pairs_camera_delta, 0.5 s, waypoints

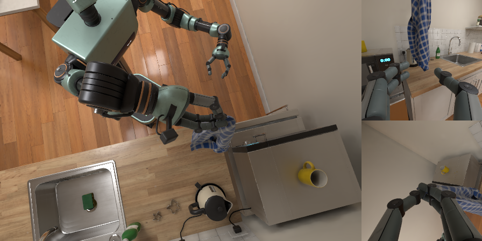R 84 -6 412, 92 21 34, -40 57 72, 0, tips 0 0 144, 12 1 146, -12 4 147. L 187 -243 1011, -21 97 -15, -98 -19 10, 50, tips 0 34 145, 12 -33 147, -12 -33 147. Camera 1225, 0 -17 -99

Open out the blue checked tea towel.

R: position x=-6 y=-4 z=-2 rotation rx=-20.1 ry=+1.3 rz=-10.1 thumb thumb_x=+0 thumb_y=+30 thumb_z=-23 index index_x=+0 index_y=-25 index_z=-16 middle middle_x=+0 middle_y=-27 middle_z=-17 | L: position x=+0 y=+0 z=+0 grip=+1 thumb thumb_x=+0 thumb_y=+0 thumb_z=+0 index index_x=+0 index_y=+0 index_z=+0 middle middle_x=+0 middle_y=+0 middle_z=+0
